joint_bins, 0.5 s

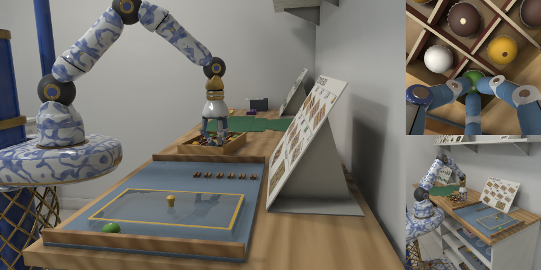R joints -17 38 2 94 -2 48 25, 535 158 44, 0 -1 -100, 100 -8 0, 9, tips 0 -13 147, 11 7 146, -11 6 146. Torso joints 505. Base. Camera 729 -1019 307, -20 96 -19, 98 19 -4

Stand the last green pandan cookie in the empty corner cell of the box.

128 122 128 126 128 137 128 17 128 128 128 128 128 128 128 128 128 128 128 128 128
